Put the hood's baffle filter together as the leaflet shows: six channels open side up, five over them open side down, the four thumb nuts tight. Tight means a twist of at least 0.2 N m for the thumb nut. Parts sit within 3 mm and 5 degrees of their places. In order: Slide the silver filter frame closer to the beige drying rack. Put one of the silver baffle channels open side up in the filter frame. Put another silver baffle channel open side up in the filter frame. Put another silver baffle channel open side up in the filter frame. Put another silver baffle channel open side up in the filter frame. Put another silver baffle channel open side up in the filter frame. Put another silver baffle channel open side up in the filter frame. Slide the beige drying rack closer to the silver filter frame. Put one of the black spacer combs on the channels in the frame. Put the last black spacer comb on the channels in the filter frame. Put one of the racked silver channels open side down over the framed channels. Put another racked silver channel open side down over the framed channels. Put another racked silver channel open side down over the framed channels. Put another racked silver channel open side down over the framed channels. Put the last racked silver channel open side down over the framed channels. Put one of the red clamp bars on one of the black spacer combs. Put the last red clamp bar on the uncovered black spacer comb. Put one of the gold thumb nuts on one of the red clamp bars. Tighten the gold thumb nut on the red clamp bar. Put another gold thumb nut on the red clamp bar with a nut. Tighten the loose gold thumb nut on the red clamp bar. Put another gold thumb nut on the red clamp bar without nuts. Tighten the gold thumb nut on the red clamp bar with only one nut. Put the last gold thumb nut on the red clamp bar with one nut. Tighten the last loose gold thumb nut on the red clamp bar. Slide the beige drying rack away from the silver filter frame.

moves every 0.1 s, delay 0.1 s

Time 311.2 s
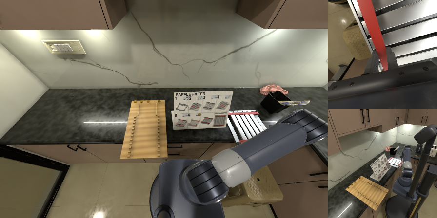C551 R683682326500600500496500600021e616580296 E500552

hold
R500501500
R500503499500499500500
R500503498500498500500
R500501498
R499500499
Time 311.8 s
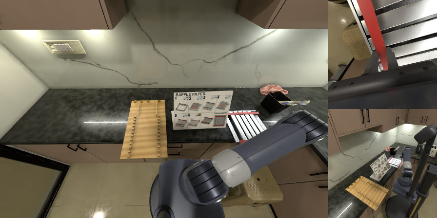C551 R683683326500600500495500600021e617581296 E500552

R499500500500500500500
R499500501500501500500
R499499501500502500500
R499499500500500500500
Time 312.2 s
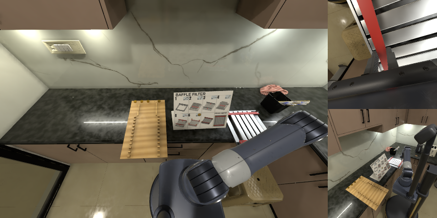C551 R684683326500600500496500600021e617582296 E500552

R499499499500499500500
R499499499
R499499500
hold
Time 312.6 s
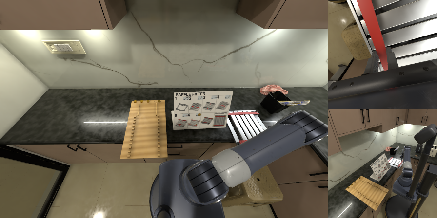C551 R684683326500600500496500600021e617582296 E500552

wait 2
R498502499
R498505499
R498506499
R499504500
